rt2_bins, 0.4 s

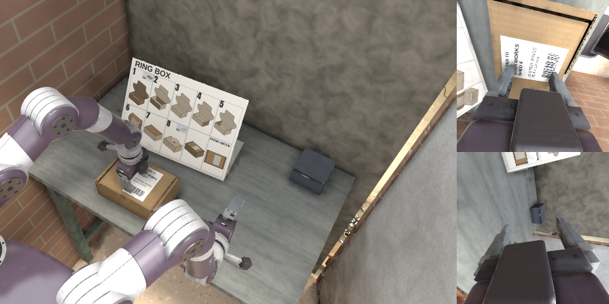R 498 -250 1053, 90 8 -42, 42 4 91, 94. L 502 92 956, 3 0 -100, -100 -2 -3, 74. Base. Camera -23 -430 2056, 56 24 -79, 49 -87 9

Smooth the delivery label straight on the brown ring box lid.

0 128 128 128 128 128 128 0 126 134 154 127 128 130 46 128 128 128
